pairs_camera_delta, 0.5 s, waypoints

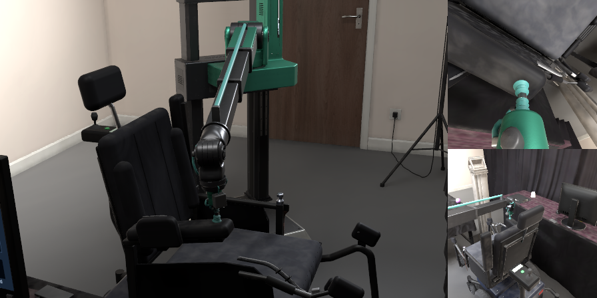R -16 194 1489, 10 95 30, 91 -21 36, 40. Camera 1449, -2 -95 -33

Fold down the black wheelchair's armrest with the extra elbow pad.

position x=+16 y=+59 z=+15 rotation rx=+1.3 ry=-1.3 rz=+3.8
